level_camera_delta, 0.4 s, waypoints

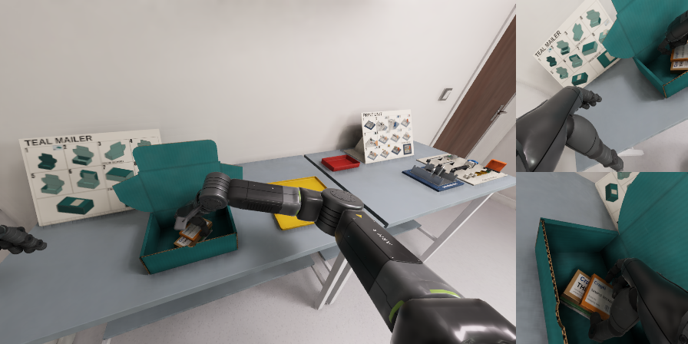R -195 463 362, 0 100 0, -90 0 44, 36, tips 15 11 112, 15 80 111, 6 45 62, -10 43 56, -22 42 51. L -399 309 145, 0 100 0, 34 0 -94, 96, tips 15 12 123, 21 -106 124, 4 -106 125, -13 -107 122, -28 -104 102. Base. Head -20 29. Camera 504, 1 54 84, 100 -3 0

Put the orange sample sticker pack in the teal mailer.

R501456500500501500505t500497507i500504507m500500500r500500500l500500500 L500500500500500500500 B500500500
